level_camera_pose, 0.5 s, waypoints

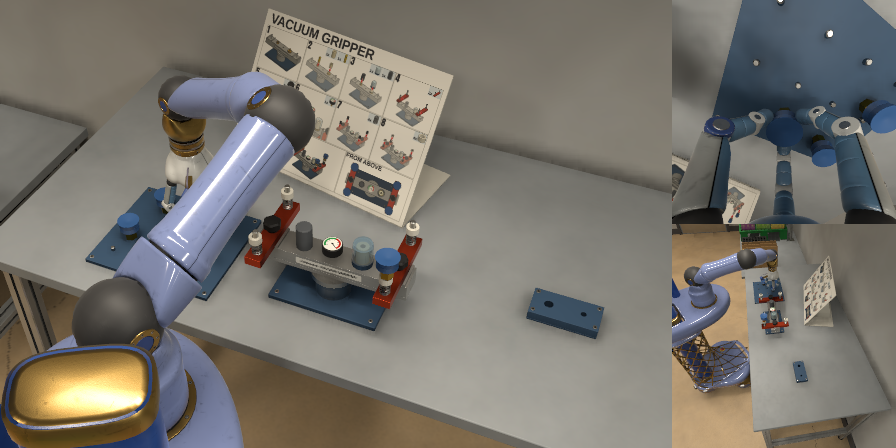R -248 1086 1196, 0 100 0, -91 0 41, 30, tips 0 -22 146, 20 12 146, -20 11 146. Base. Camera 1145, 1 68 73, 100 -1 0
R438771549500600500409500541030t500500500i500500500m500500500 B500500500

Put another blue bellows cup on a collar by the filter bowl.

R445744547500600500409500541015t500512495i483491492m517491492
